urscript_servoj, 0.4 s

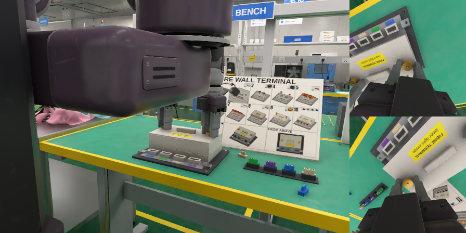R joints -13 51 28 74 -1 27 -134, 489 -89 91, 0 -1 -100, 53 85 -1, 35. L joints -14 50 31 71 -1 28 162, 491 86 91, -1 1 -100, 53 85 0, 35. Torso joints 802. Base. Camera -259 -345 308, 87 45 -21, 46 -89 2
servoj([-0.2339, 0.8837, 0.4928, 1.2982, -0.0148, 0.4661, -2.3385]) # right
rq_move(160) # right
servoj([-0.2376, 0.8720, 0.5368, 1.2422, -0.0089, 0.4962, 2.8326]) # left
rq_move(160) # left
set_torso([0.802])
set_base([0.000, 0.000, 0.0000])

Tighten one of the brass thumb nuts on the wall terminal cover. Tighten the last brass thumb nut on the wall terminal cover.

servoj([-0.2347, 0.8850, 0.4917, 1.2967, -0.0142, 0.4680, -2.4256]) # right
servoj([-0.2370, 0.8657, 0.5422, 1.2486, -0.0022, 0.4836, 2.9221]) # left
